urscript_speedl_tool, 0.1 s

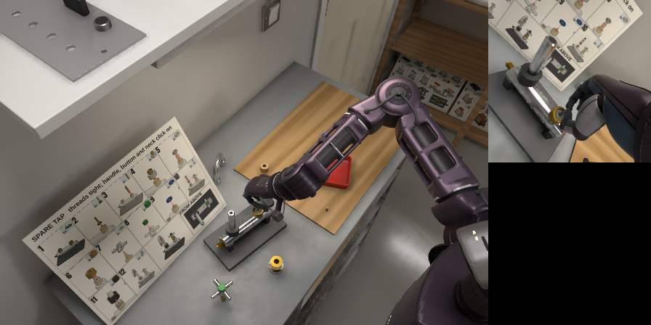R 23 867 524, 0 100 0, -82 0 57, 0, tips 14 30 90, 16 45 92, 5 37 58, -8 34 52, -18 34 47. Base. Camera 965, -1 79 61, 100 1 0

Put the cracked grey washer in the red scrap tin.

speedl(in_tool([0.002, -0.002, -0.042, 0.00, 0.00, 0.00]), a=5)
rq_move(255)
set_thumb([0.000, 0.000, 0.000])
set_index([0.000, 0.000, 0.000])
set_middle([0.000, 0.000, 0.000])
set_ring([0.000, 0.000, 0.000])
set_little([0.000, 0.000, 0.000])
set_base([0.000, 0.000, 0.00])
